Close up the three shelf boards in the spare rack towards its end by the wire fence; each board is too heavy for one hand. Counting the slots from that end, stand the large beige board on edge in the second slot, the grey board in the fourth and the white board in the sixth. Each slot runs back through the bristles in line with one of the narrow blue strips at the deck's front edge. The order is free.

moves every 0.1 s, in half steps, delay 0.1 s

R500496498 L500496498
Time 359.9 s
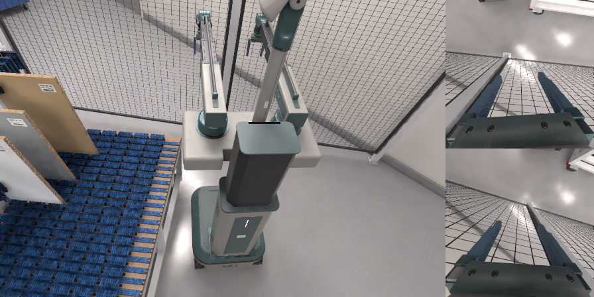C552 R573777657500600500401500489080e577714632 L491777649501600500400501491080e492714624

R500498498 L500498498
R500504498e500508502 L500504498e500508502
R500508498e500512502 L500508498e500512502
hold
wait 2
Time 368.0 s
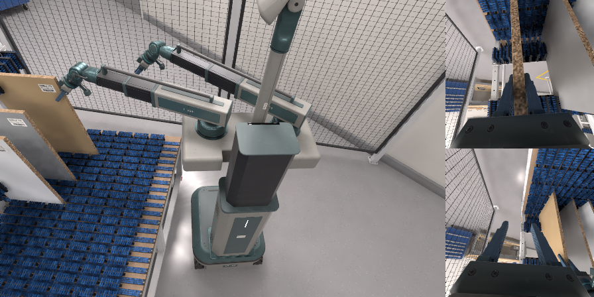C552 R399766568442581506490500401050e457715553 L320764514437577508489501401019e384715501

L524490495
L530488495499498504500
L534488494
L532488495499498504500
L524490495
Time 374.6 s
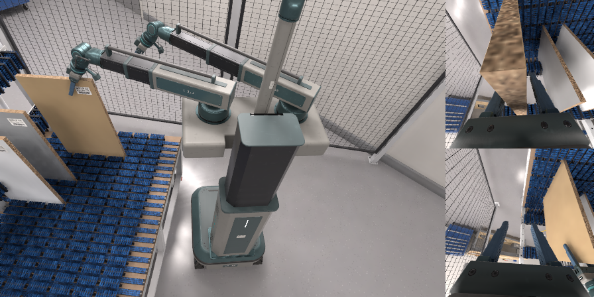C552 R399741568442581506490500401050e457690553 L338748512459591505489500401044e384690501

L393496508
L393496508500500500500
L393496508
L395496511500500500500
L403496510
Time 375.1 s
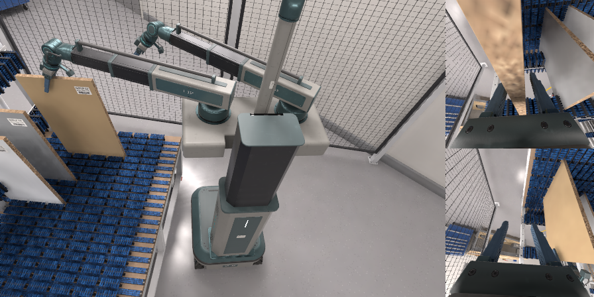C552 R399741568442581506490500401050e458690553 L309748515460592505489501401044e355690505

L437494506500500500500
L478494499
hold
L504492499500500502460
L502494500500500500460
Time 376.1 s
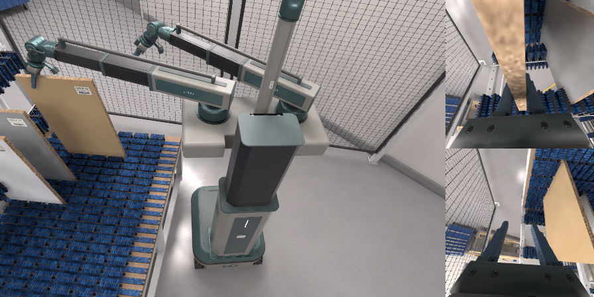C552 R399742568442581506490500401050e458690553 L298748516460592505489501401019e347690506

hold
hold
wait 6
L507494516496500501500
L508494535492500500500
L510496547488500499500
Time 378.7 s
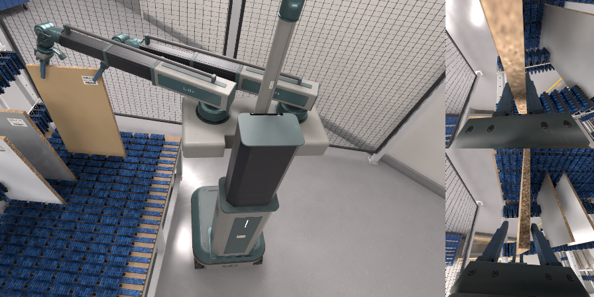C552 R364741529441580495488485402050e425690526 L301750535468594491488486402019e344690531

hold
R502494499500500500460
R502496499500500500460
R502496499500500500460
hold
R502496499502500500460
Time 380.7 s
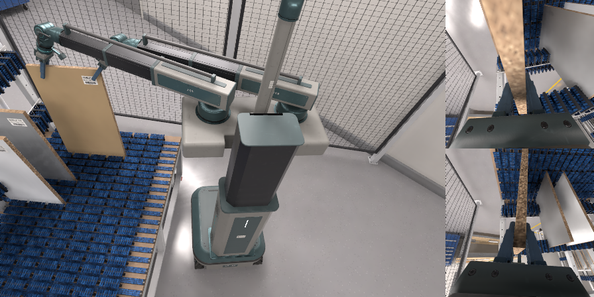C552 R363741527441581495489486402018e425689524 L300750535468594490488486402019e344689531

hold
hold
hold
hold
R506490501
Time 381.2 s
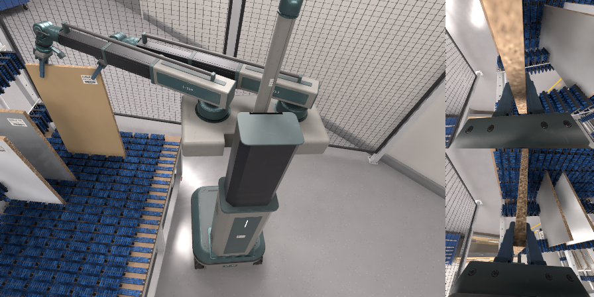C552 R363739527441581495489486402019e425688524 L301749535468594491488486402019e344688531

R506482499e496492501 L505480497e492492500
R506474499e496484499 L505472497e492484500
R508474500e496484499 L507472497e492484500
R510478500 L507474497
hold
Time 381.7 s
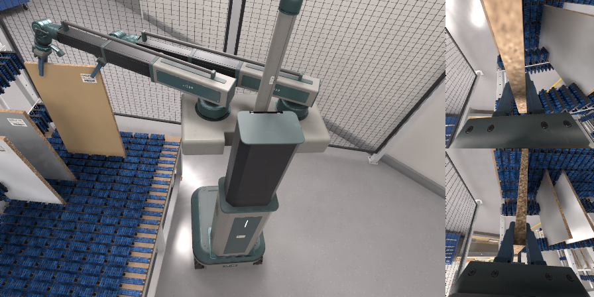C552 R363736527441580495489486402018e425685524 L301745535468594491488486402018e345685531

hold
hold
L505488497
R508488500 L505484497
R508476500 L505472497
R508462500e500476500 L505458497e498476501
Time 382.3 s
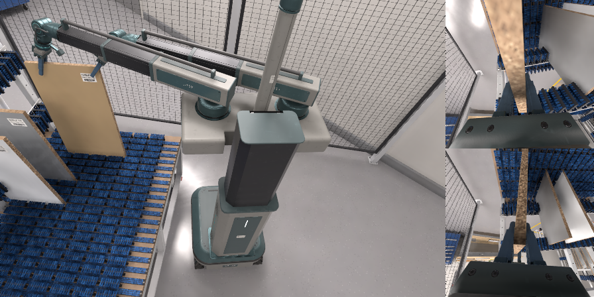C552 R363735528441580495489486402019e425684524 L301744536468594491488486402019e344684531

R507454497e500472500 L507450496e500472502
R507462497e492476498 L507456496e492476500
R507476497e492492500 Le492492500
Re491504502
Re493508503 Le492508506
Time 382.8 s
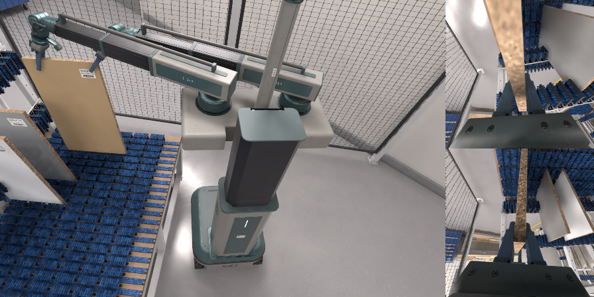C552 R363729528441580496489487401019e425678524 L301738535468595492489488401019e344678530

Re493508503 Le492508506
Re493508503 Le492508506
Re493506503 Le493506504
Re493506503 L507488497496500501500e493506504
R506492499e493506503 Le493506504
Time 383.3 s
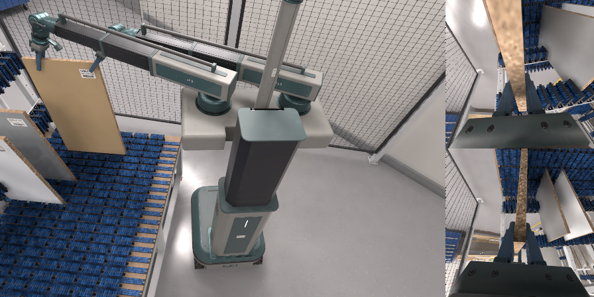C552 R363729528441580496489487401019e425678524 L301738535468595492488488401019e345678530

R508492502500502500500e493506504 L506488501
R506492508e492506506 L506488508498500500500
R508492518504502499500e492506508 L509488516502500500500
R511494525507502497500e493506513 L509490523504498499500
R510494527509502498500e493506513 L508490527506498499500
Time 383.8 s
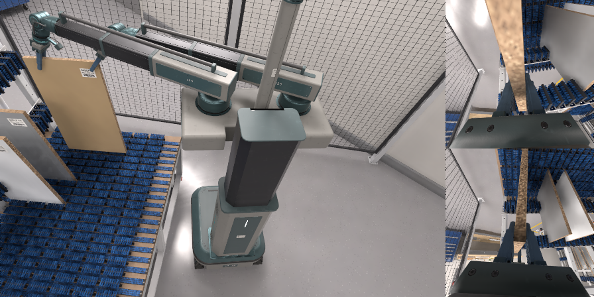C552 R363730531441581498490490401019e426678526 L301739539469595494489491401018e344678532

R509494525508502500500e491506510 L507488522504500499500
R509492516504502499500e494506509 L507488516502500500500
R508492510502502500500e494506507 L508486508e494506507
Re493506503 L507486504498500501500e495506505
Le494506501
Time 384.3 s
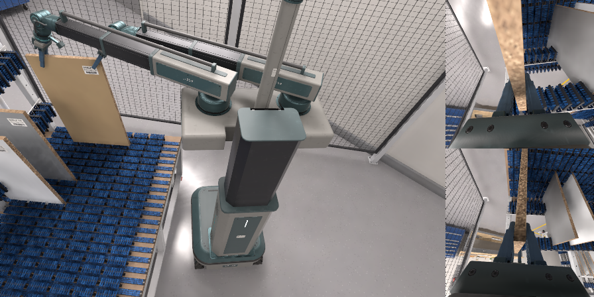C552 R364730536442581501490494401019e425678528 L302739544470595498489495401019e345678534

hold
L505488495
hold
hold
L508488494
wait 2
R506492499
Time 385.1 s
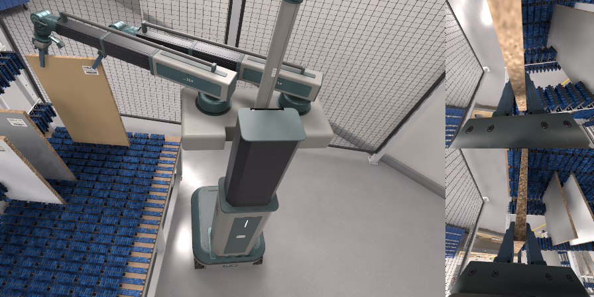C552 R364730536442581501490494401019e426678528 L302739544469595498489495401019e345678534

hold
hold
R506494499e499508498 L507490496e499508496
R506498499e498514500 L507494496e500514498
R506500499e498516500 L505496495e500516498
Re490512498 Le493512496
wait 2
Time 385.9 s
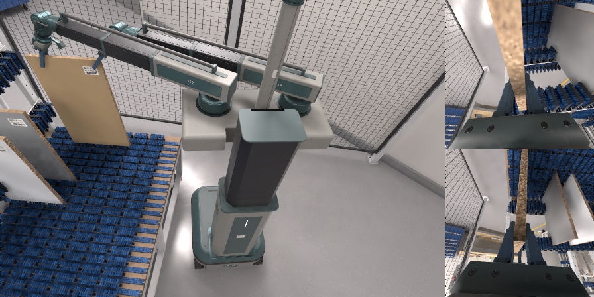C552 R364730536441581501490494401019e425679528 L302739543469595498489495401019e344679534

L507494497
R508498502 L508492500
R507498504502502499500 L508492502500500500500
R508498508e494506499 L509492504e499506496
R508498510505504497500e494506499 L509492506502500499500e499506496
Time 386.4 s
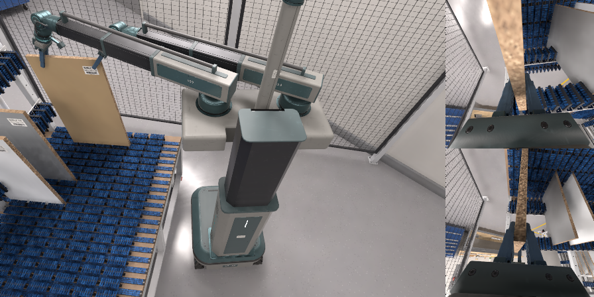C552 R364730536441581501491494401019e425679529 L302740544469595498489495401019e344679535

R509498512507504497500e494506499 L508492510504500499500e499506496
R509498512e495506497 L508492510506500499500e497506493
R509498512509502496500e493506494 L508492510e498506491
R510498510e494506492 L508492508509500498500e497506487
R508498510e494506492 Le495506485
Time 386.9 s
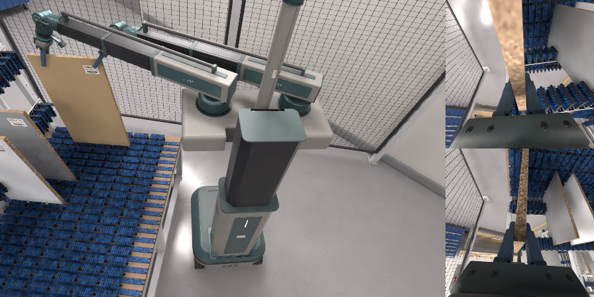C552 R364731538441581501490494401019e426679530 L302740546469595498489494401019e345679537

R508498508509502496500e492506492 L508492502e496506483
Re492508492 Le496508483
Re492508490 Le496508481
Re492508492 Le494508480
Re492508492 Le494508480
Re492508492 Le494508480
R508496508e492508492 Le494508480
R508496510e492508492 L508492502e494508482
R509498512511502496500e491508494 L507492504e496508483
Re492508492 L509492506511498498500e494508482
R509496512 Le494508482
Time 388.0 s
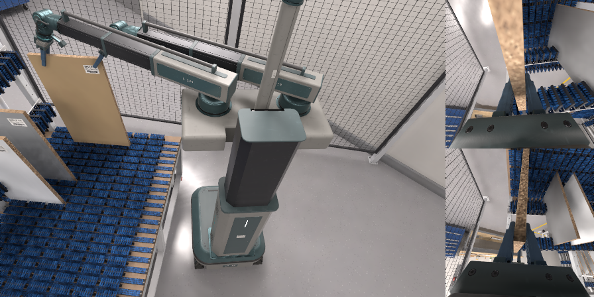C552 R364731539441581501490495401019e426679530 L302740547469595498489494401019e345679537

Re492506492 L507492504e494506480
Re492506492 Le492506480
R506496508e490508490 Le494508480
Re492508490 Le494508480
Re492508490 Le494508480
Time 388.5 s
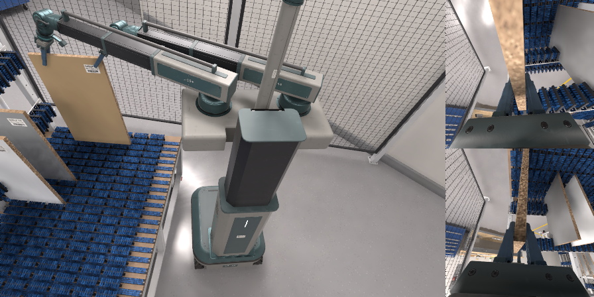C552 R365731539442581502490496401019e426679531 L302740548470595499489496401019e345679537

Re492508490 Le494508480
Re492508490 Le496508481
R506496508e492508492 L506492501e496508483
R506496510511502498500e492508492 L505492503e495508485
R506496512e493508494 L505492505508500500500e495508485
R507496514e491508494 L505492505e495508485
Re492506492 L505492505e496506483
R506496510e492506490 Le496506481
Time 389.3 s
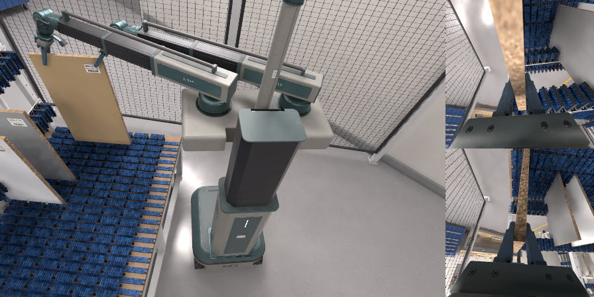C552 R365731540442581502491496401019e426679531 L302740548469595499490495401019e345679538

Re493506488
Re493506488 Le495506478
Re493506488 Le495506478
Re493506488 Le495506478
Re493506488 Le495506478
Re493506488 Le495506478
R506496508e492506490 L505492503511500498500e494506480
R506496510e492506490 Le494506480
R506496510e492506492 L505492505
R506496510e492506490 Le496506483
Re492506490 L505492503e494506482
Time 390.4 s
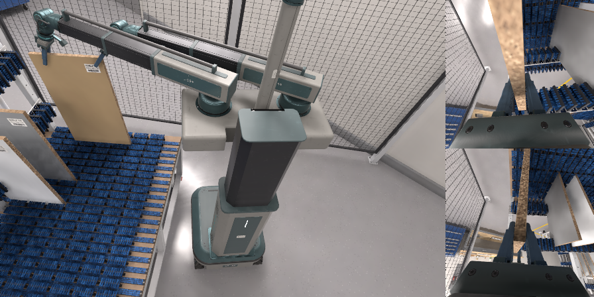C552 R365731541442581502491496401020e426679532 L302740549469595499490496401020e345679539

Re493506488 Le494506480
Re493506488 Le494506480
Re493506488 Le494506480
Re493506488 Le494506480
Re493506488 Le494506480
Re493506488 Le494506480
Re493508488 Le494508480
R507496506e493508488 Le494508482
R506496508e492508490 L505492503e494508482
R506496510e492508492 L505492505e495508485
R506496510e492506492 L505492505e495506485
R506496510e492506490 L505492503e496506483
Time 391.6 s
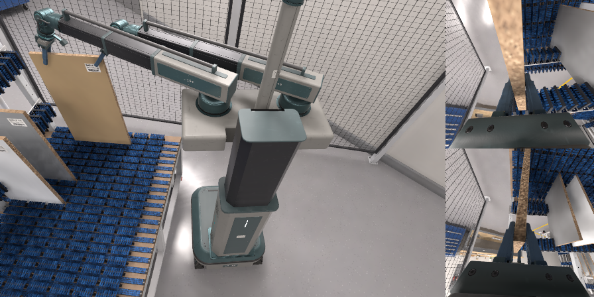C552 R365731542442581502491496401020e426679533 L303740550469595499490496401020e345679539

Re492506490 L505492503e494506482
Le494506482
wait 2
L506490501508500500500
R505494505
Re493506488 L504490499e496504481
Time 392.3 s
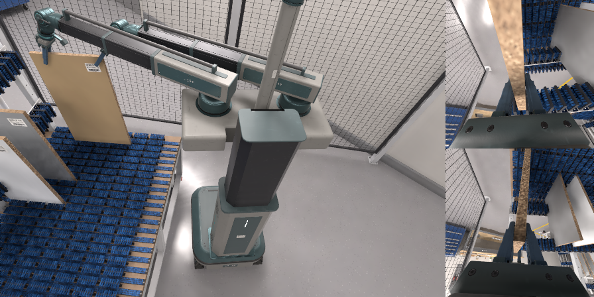C552 R365731542442581502491496401020e426679533 L303740551469595499490496401020e345679540

Re493506488 L505488497510500500500e497506477
Re494506488 L507486497510500502500e497506477
Re494506488 Le497506479
Re494506488 Le494506482
Re494506490 Le492506482
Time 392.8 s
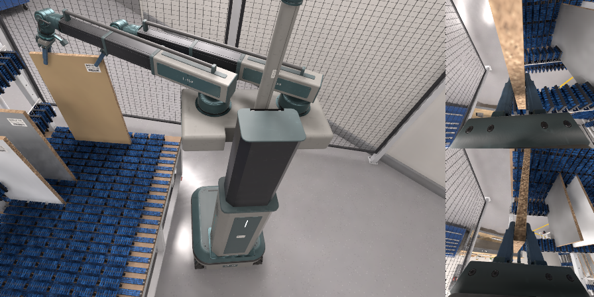C552 R365731542442582502491496401020e426679533 L302740551469595500490496401020e346679539

Re494506490 Le492506482
Re494506490 Le492506482
Re494508490 Le492508482
R507494506e500512490 L506492499e498512481
R507498506e500514490 L506496499e498514481
Re494514488 Le492514482
Re494510488 Le492510482
Re494506488 Le492506482
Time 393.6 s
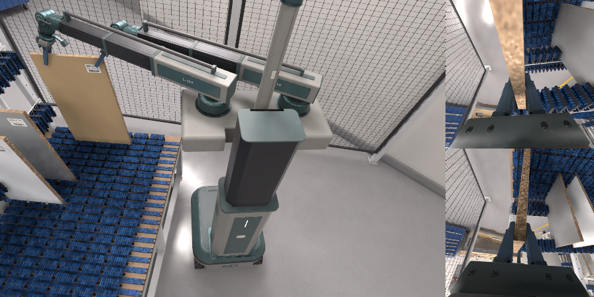C552 R365732542442582502491496400020e426680533 L302741551468595500490496401020e346680540

Re494508488 Le492508482
Re494508488 Le492508482
Re494508488 Le492508482
Re494508488 Le492508482
Re494508488 Le492508482
R507498506e500514490 L506496499e498514481
R507510506e500526490 L506508499e498526481
R507520506e499534487 L506518499e496534481
R507520506e500536490 L504518499e498536481
R507508506e500524490 L506506499e498524481
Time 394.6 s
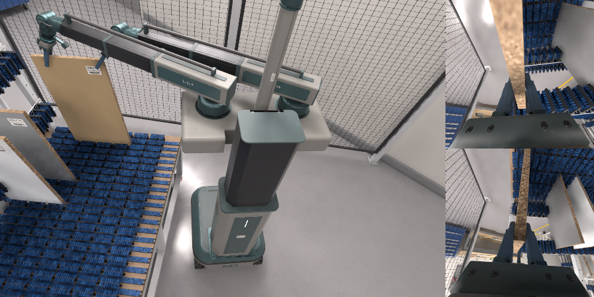C552 R365736542442582502491496401020e426685533 L302745551468595500490496401020e346685540

Re494512488 Le492512482
Re494506488
Re494506488 Le492506482
Re494506490 Le492506482
Re494506490 Le490506481
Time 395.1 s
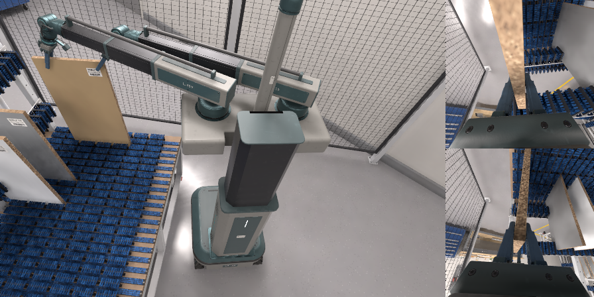C552 R365737542442581502491496401020e426686533 L302746551468595500490496401020e346686540

Re494506490 Le490506481
Re494508490 Le490508481
R507494506e500510490 L506492499e498510481
R507496506e500514490 L506494499e498514481
R507498506e500514490 L506496499e498514481
Re494510488 Le492510480
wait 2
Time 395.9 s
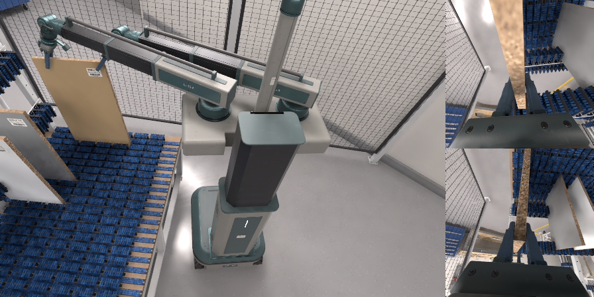C552 R365737542442581502491496400020e425686533 L302746550468595500490496401020e345686540

R504504507511502498540
R504504507511502498540
R504504507511504498540
R504502507508504500540
R501502502508502502538
R502500499
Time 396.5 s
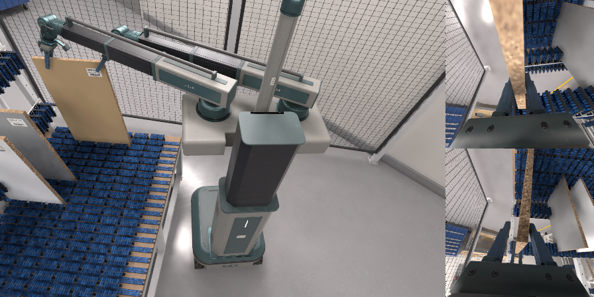C552 R365738543443582505490499401054e425686533 L302746550468595499490496401020e345686540

R502500499504500501500
hold
hold
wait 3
R513500499 L505494497
R545500494 L503494478
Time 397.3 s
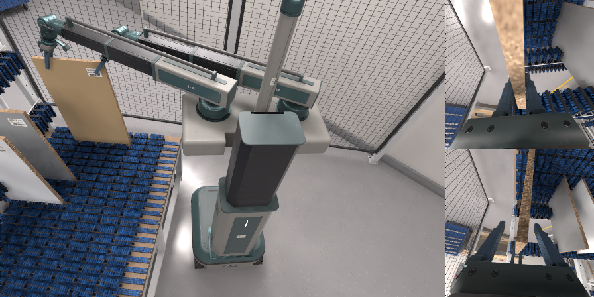C552 R365738543443582506489500401064e426686532 L302746550468595499490496401020e345686539

R576500491 L501494459
R591498488 L500492449508500500500
R589498498 L499500451508500500521
R583498530 L499500467
R573500550
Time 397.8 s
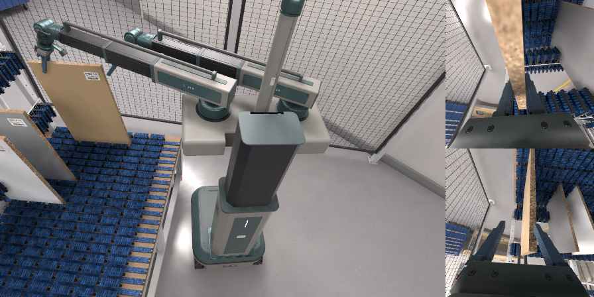C552 R385738542442581506490500401064e446687531 L302746540467594504490501401019e345687527

R564498560
R568496559 L513494497500500502500
R569496557 L549488493500500508500
R569496557 L584484491501500513500
R567496557 L601484490501500513500
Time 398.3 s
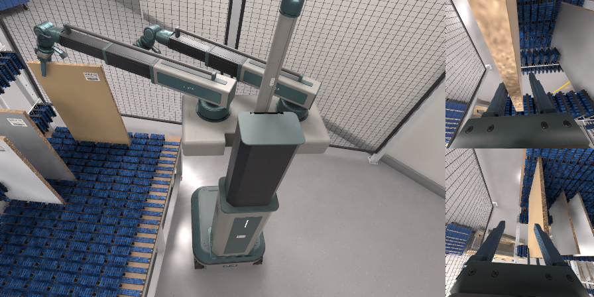C552 R402739558442581506490500401064e462687544 L307746539465593504489501401040e356687526

R567496557 L599484488501500513500
R567496559 L597484490501500513500
R560496551 L597484490501500513500
R536496529 L597482488501500513500
L597482490501500513500
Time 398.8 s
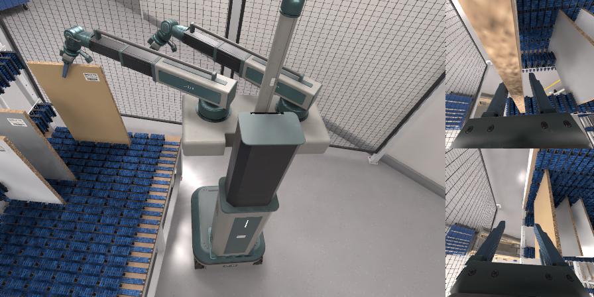C552 R418738572442581506490500401064e475687554 L333743536454589505489501401040e387687521

L597484488502500511500
L597484490502500511500
L597482490501500513500
L586482491502500511500
L551488493501500506500
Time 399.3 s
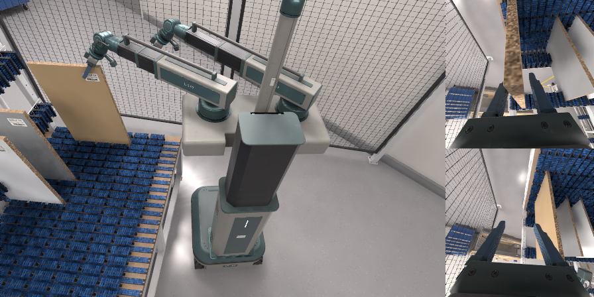C552 R418739572442581506490500401064e475687554 L358740534445583506489501401040e416687517

hold
hold
L502498500500500500460
L504496499
hold
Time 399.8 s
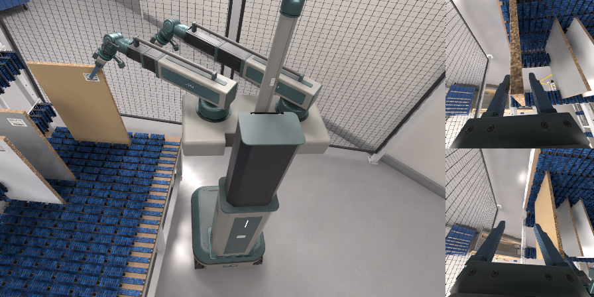C552 R418739572442581506490500401064e475687554 L362739533444582506489500401040e418687516

hold
hold
hold
hold
hold
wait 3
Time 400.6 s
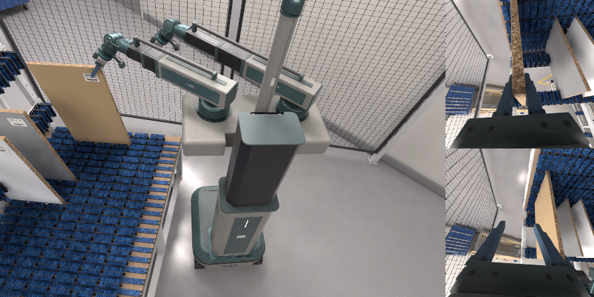C552 R418739572442581506490500401064e475687554 L362739533444582507490501401019e418687516

hold
L500496500
hold
L500496500
L500496500
R502496499
hold
L490498500
L477500501499500498500
L452502503499500494500
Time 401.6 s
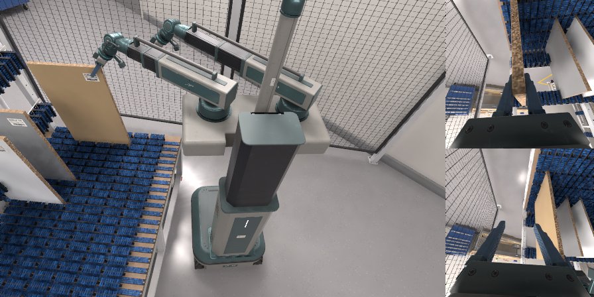C552 R418738572442581506490500401064e475687554 L360739534444582506489500401019e416687517

L433506505500500492500
L419510506498500489500
L414512507499498487500
L414510507499498487500
L419508506499500487500
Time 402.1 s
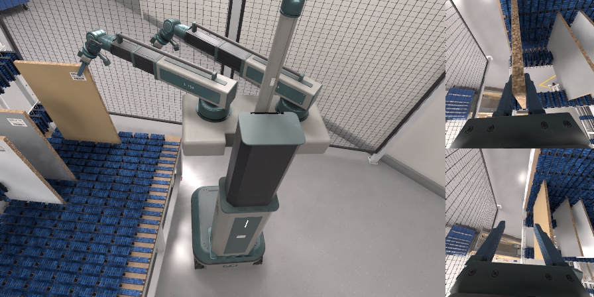C552 R418739572442581506490500401064e475687554 L341742536449586506490501401019e392687521

L421508504499500487500
L421508504499500487500
L437506504498500489500
L463504502
L484500498499498494500
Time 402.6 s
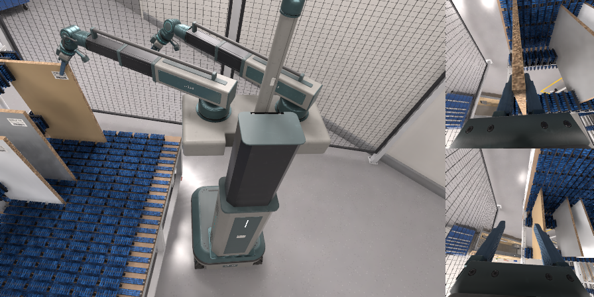C552 R418739572442581506490500401064e475687555 L321744538457590505489501401019e371687524

L488500499
L488500499
hold
hold
L500496498500500500500
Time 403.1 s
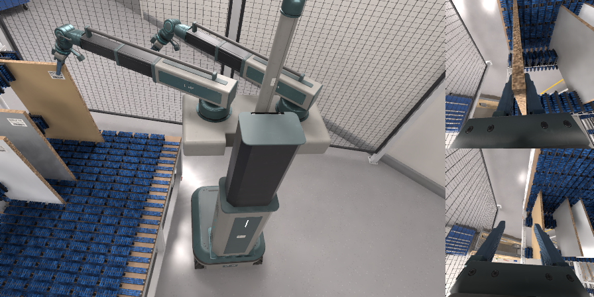C552 R418738572442581506490500401064e475687554 L319744538458591505489501401019e368687525

hold
hold
hold
L502496499
hold
hold
hold
L502496499500500500526
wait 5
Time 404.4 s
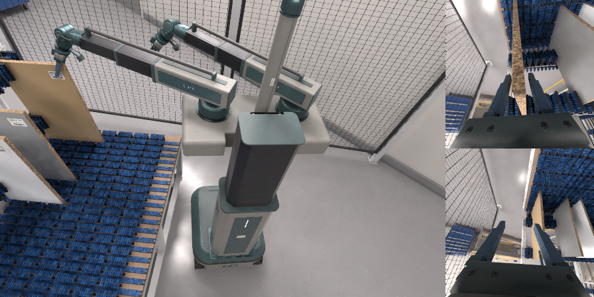C552 R418739572442581506490500401064e475687554 L319745538459591505489501401045e368687525

L506494499500500500515
L526492496500500502500
L549490493501500506500
L568486489502500509500
L574484490502500509500
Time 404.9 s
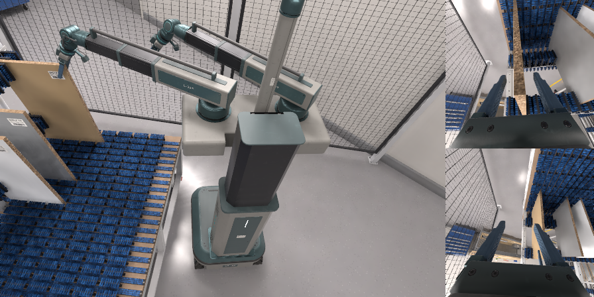C552 R418739572442581506490500401064e475687554 L327744537455589505489501401060e378687523

L576486493500500508500
L574486492500500508500
L551488493501500506500
hold
hold
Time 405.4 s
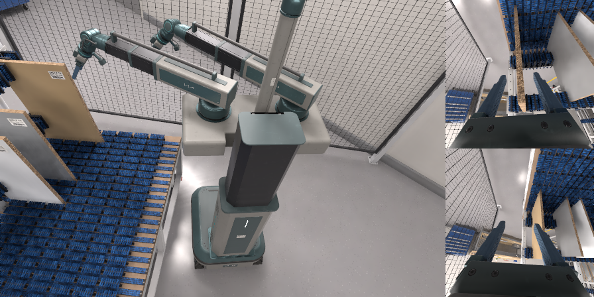C552 R418738572442581506490500401064e475687554 L342742536450586506489500401060e395687520

L500496500
hold
R502500499 L504500499
R502512499e500516500 L502510499e500516500
R502526499e500530500 L502526499e500530500
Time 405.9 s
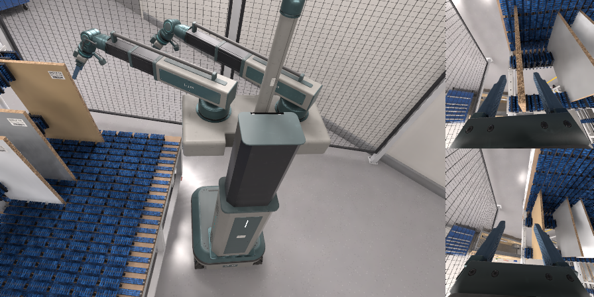C552 R418740572442581506490500401064e475688555 L341743536450587506489500401060e395688521

R502540499e498540500 L502538499e498540500
R502550499e496546501 L502548499e494546501
R502554499e491546502 L502554499e491546502
R502552499e494546501 L502552499e491546502
R502552499e496546501 L502552499e496546501
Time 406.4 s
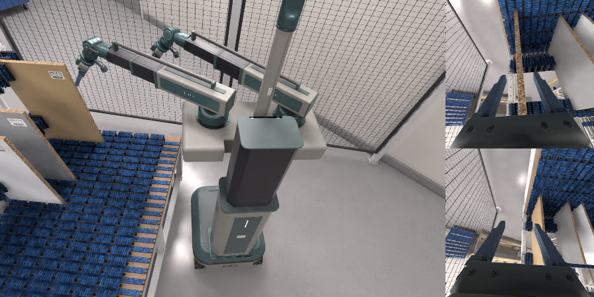C552 R418752572444582506490501401064e474700555 L341755536452587506489500401060e394700521

R502548499e498546501 L502548499e498546500
R502550499e498546501 L502550499e498546500
R502552499e496546501 L502550499e498546500
R502550499e496546501 L502550499e498546501
R502548499e498546500 L502548499e498546500
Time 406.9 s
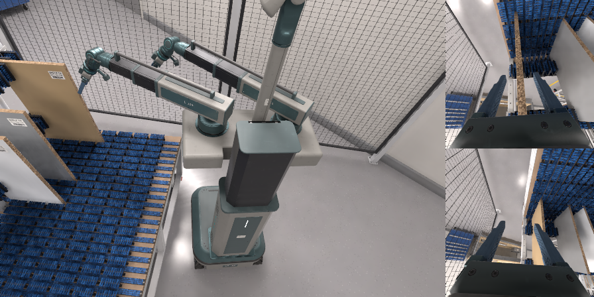C552 R418765572444583506490500401064e474713555 L341768536452587506489500401060e394713521

R502550499e498546500 L502550499e498546500
R502550499e498546501 L502550499e498546501
R502544499e500546500 L502544499e500546500
R502532499e506542499 L502532499e506542499
R502516499e504524499 L502516499e504524499
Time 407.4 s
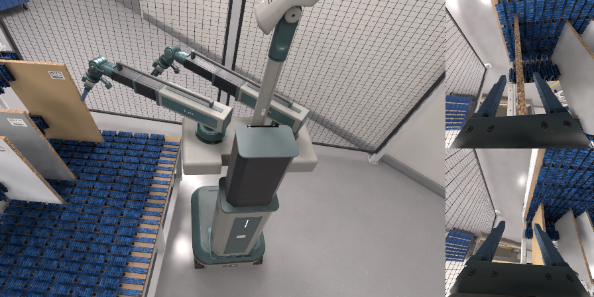C552 R418776572443582506490500401064e475725554 L341780536451587506489500401060e395725521

Re500508500 Le500508500
hold
hold
hold
R529502509509490496500 L499480467503500515500
R557506519518480492500 L494462435503500530500
